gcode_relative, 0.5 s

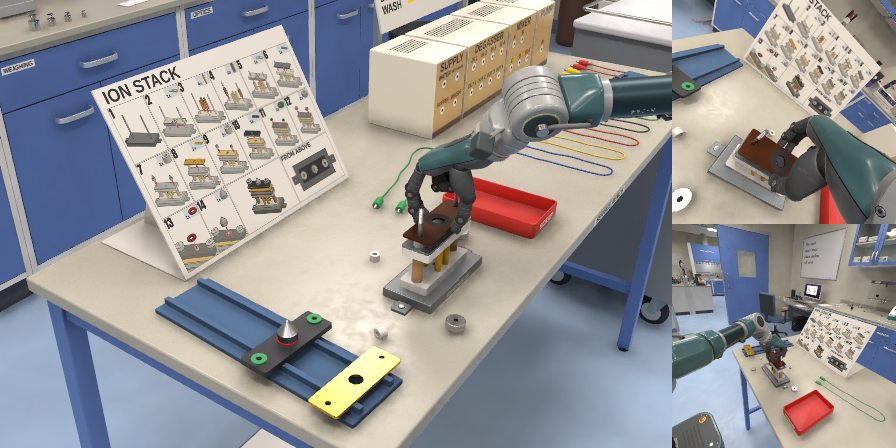R 447 -375 105, 3 0 -100, 99 -16 3, 39, tips 15 19 124, 24 73 125, 7 73 125, -9 40 60, -21 40 55. Base. Camera 167 528 636, 38 -78 -50, -90 -44 0

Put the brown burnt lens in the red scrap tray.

G91 G1 X0.5 Y-0.5 Z7.4 A0.0 B0.0 C0.0 S24.4
M100 (ring) -1.0 0.0 -0.9
M100 (little) -0.9 0.6 -2.8
